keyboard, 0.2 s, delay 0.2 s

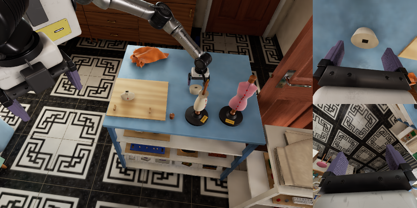R -197 300 231, 0 100 0, 73 0 68, 94. L 259 935 822, 0 100 0, -100 0 2, 94. Base. Camera 1029, 1 82 58, 100 -1 0

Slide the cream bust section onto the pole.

L> f21
